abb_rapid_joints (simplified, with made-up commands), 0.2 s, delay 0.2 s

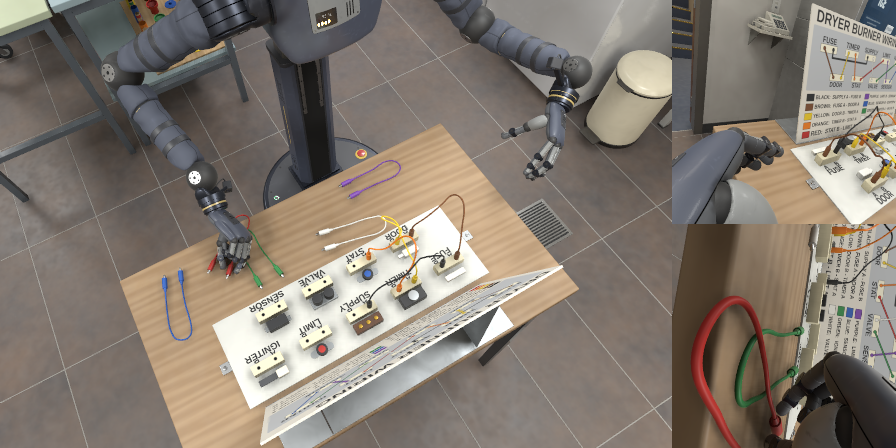R joints -46 46 12 116 -15 -18 1, 382 -461 12, 53 -59 -61, 76 64 4, 9, tips 14 29 124, 15 64 126, 6 43 75, -10 40 66, -22 39 59. L joints 17 31 3 88 88 -74 0, 539 236 140, -15 -79 -59, -96 25 -9, 96, tips 15 12 123, 21 -106 124, 4 -106 125, -13 -107 122, -28 -104 102. Torso joints 764. Camera 941 -442 1131, -42 20 -89, 51 86 -4
T_ROB_R: MoveAbsJ [-46.3,46.0,12.1,116.4,-15.3,-17.8,1.1], v10, fine, tool0;
T_ROB_R: g_MoveTo 9.3;
T_ROB_R: Set_thumb [14.3,29.3,124.4];
T_ROB_R: Set_index [15.4,64.2,125.9];
T_ROB_R: Set_middle [6.2,43.1,74.6];
T_ROB_R: Set_ring [-10.0,40.4,65.8];
T_ROB_R: Set_little [-21.7,39.4,59.2];
T_ROB_L: MoveAbsJ [16.8,31.4,2.6,88.3,87.8,-74.1,-0.5], v10, fine, tool0;
T_ROB_L: g_MoveTo 96.0;
T_ROB_L: Set_thumb [15.0,12.0,123.1];
T_ROB_L: Set_index [21.1,-105.7,124.2];
T_ROB_L: Set_middle [4.0,-106.2,125.3];
T_ROB_L: Set_ring [-12.5,-106.9,121.5];
T_ROB_L: Set_little [-28.1,-104.4,102.2];
Set_torso [764.1];

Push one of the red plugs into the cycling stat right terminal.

T_ROB_R: MoveAbsJ [-45.9,45.7,11.9,115.8,-15.6,-17.3,1.0], v20, fine, tool0;
T_ROB_R: g_MoveTo 9.1;
T_ROB_R: Set_thumb [15.0,29.8,124.5];
T_ROB_R: Set_index [15.4,64.2,124.9];
T_ROB_R: Set_middle [6.0,43.6,74.2];
T_ROB_R: Set_ring [-10.0,40.4,65.9];
T_ROB_R: Set_little [-21.3,39.3,58.5];
T_ROB_L: MoveAbsJ [16.9,31.4,2.5,88.3,87.7,-74.1,-0.5], v10, fine, tool0;
